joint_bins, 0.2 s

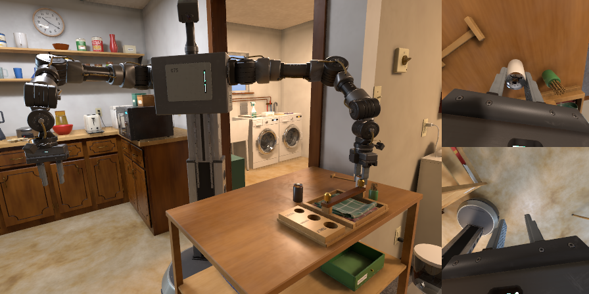R joints 97 39 -123 83 -63 9 -75, 569 -372 1005, 0 0 -100, 50 -86 0, 38. L joints 83 92 -127 81 -47 7 4, 235 724 908, 0 0 -100, 97 22 0, 35. Torso joints 882. Base. Camera 1255 338 1273, -96 -17 -21, -17 99 -4

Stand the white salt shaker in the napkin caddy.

128 129 128 129 128 128 128 88 136 136 144 136 105 121 124 1 128 128 128 128
